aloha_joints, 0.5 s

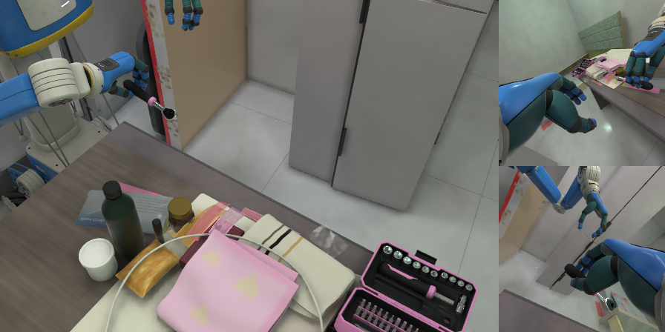R joints 44 52 -21 97 114 -74 -44, 542 -123 170, -3 41 -91, 11 91 41, 15, tips 16 31 124, 22 61 125, 5 61 125. L joints 56 51 -28 127 56 -84 64, 529 56 235, 13 -35 -93, -96 19 -20, 44, tips 15 -17 124, 21 -76 125, 4 -77 125. Torso joints 495. Base. Camera 1206 -658 837, -37 55 -75, 83 56 0
[0.975, 0.891, -0.484, 2.225, 0.978, -1.465, 1.121, 0.46, 0.015, -0.017, 0.124, 0.021, -0.076, 0.125, 0.004, -0.077, 0.125, 0.761, 0.916, -0.373, 1.691, 1.988, -1.286, -0.767, 0.16, 0.016, 0.031, 0.124, 0.022, 0.061, 0.125, 0.005, 0.061, 0.125, 0.495, 0.000, 0.000, 0.000]

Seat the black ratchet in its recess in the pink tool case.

[0.766, 0.839, -0.379, 2.178, 0.991, -1.058, 0.924, 0.46, 0.015, -0.017, 0.124, 0.021, -0.076, 0.126, 0.004, -0.076, 0.126, 0.595, 0.857, -0.201, 1.729, 2.117, -1.127, -0.756, 0.01, 0.019, 0.061, 0.112, 0.020, 0.042, 0.117, 0.005, 0.047, 0.119, 0.495, 0.000, 0.000, 0.000]
